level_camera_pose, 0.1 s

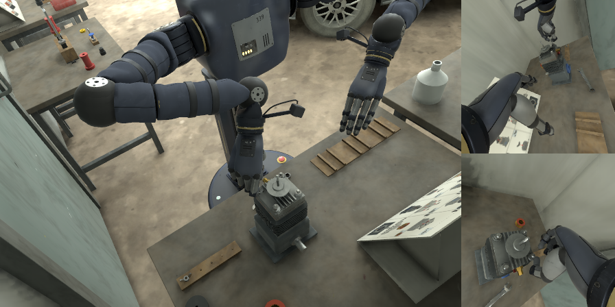R -43 669 491, 0 100 0, -24 0 -97, 10, tips 18 29 106, 18 65 108, 6 43 74, -10 40 66, -21 39 60. L 215 646 667, -14 98 -13, 50 18 85, 96, tips 15 14 122, 21 -109 123, 4 -109 124, -13 -109 121, -28 -107 100. Base. Camera 894, -12 74 66, 99 16 0
R489667373500600500476500403010t500500500i500500500m500500500r500500500l500500500 L554662417486598487550518585096t500500500i500500500m500500500r500500500l500500500 B500500500

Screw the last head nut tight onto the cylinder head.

R489671373500600500472500404010i500500499 Ll500500499
